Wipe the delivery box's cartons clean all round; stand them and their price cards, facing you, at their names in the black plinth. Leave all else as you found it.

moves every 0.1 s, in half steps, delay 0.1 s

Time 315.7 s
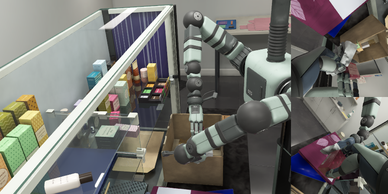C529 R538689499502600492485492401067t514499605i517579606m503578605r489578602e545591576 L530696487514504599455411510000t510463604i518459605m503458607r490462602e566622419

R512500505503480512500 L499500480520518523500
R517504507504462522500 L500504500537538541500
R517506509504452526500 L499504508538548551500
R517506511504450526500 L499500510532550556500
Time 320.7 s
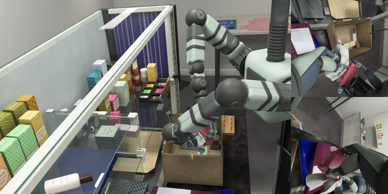C529 R545692503469594487557508418067t516499605i517579606m504578605r489578602e547588571 L534694500579516559536409478000t510463604i518459605m503457607r490462602e557614440

L527510464
L524510470
L508504495
L488498523
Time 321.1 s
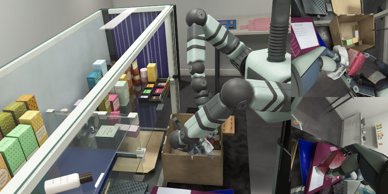C529 R545692503469594487557508418067t515499605i518579606m504578605r489578602e547589571 L538696493579517559536409478000t510463604i518459605m503457607r490462602e558613437

L479496538
L477496542
L477494542
L482494533
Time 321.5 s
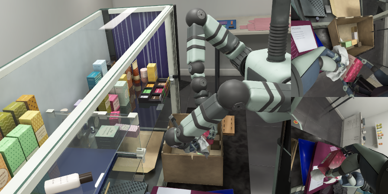C529 R545692503469594488557508418067t516499605i518579606m504578605r489578602e547588571 L533695501579516559535409477000t510463604i518459605m503457607r490462602e555616442

L500494506
L520496478
L532496466
L533494461
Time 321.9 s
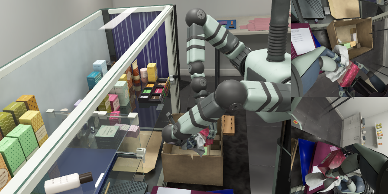C529 R545692503469594487557508418067t516499605i517579606m504578605r489578602e547588571 L534694500579517559536409478000t510463604i518459605m503457607r490462602e557614440

L531494464
L528496472
L510494497
L490490525
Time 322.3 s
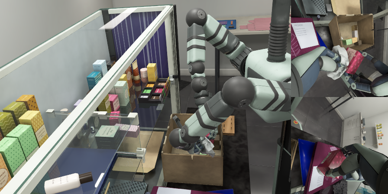C529 R545692503469594487557508418067t515499605i518579606m504578605r490578602e547588571 L539693493579517559536409478000t510463604i518459605m503457607r490462602e559611437

L481488539
L479488544
L479486542
R502498500t499532498i499486501m500489499r500495500 L479486536
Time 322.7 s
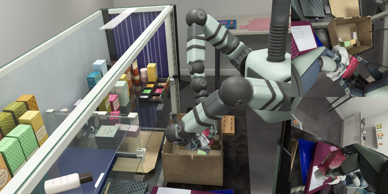C529 R545692503469594488557508418067t516499605i518579606m504578605r489578602e547588571 L534691501579517559535409478000t510463604i518459605m503457607r490462602e557613441

L475488514
L471490488
L468488474
L470490474
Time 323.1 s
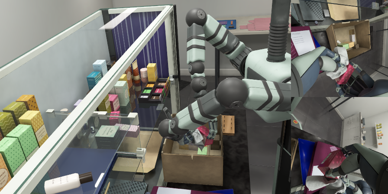C529 R544692503469594487557508418067t516499605i517579606m503578605r489577602e547588572 L528688502579517559535409478000t510463604i518459605m503457607r490462602e556616441

L483494485
hold
hold
hold
